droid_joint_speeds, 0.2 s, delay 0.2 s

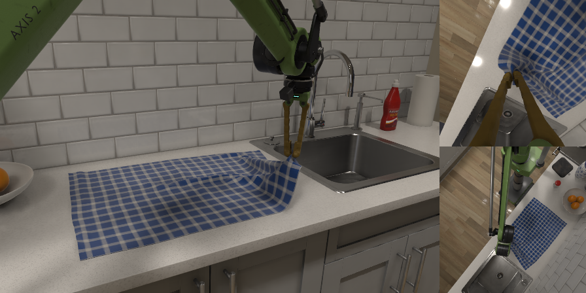R joints -30 46 119 -1 89 -15, 805 427 1043, 0 0 -100, -70 72 0, 2. Torso joints 359. Camera 251 -263 1352, 42 85 -33, 90 -44 1

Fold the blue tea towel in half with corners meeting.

[-0.13, -0.43, 0.04, -0.01, -0.02, -0.47, 0.95, 0.000]
